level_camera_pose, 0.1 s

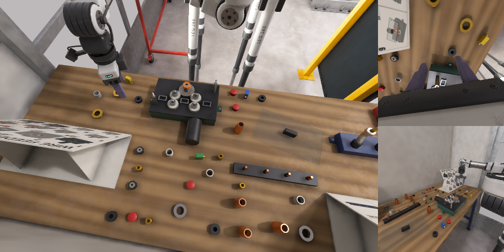R -225 468 380, 1 100 -1, -27 1 96, 60. Base. Camera 609, 0 90 44, 100 0 0
R444617345501600499473501596060 B500500500

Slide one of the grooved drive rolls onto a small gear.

R427619341500600499469501595060
